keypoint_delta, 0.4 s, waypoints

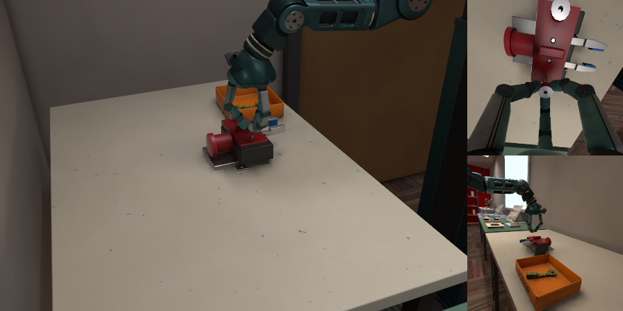R 26 428 899, 0 100 -1, 100 0 -1, 18, tips 0 -16 151, 16 9 151, -15 9 151. Base. Camera 535, -2 49 87, 100 3 0

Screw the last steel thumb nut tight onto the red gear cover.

R500503506514500500484500500t500523486i472484480m528484480 B500500500
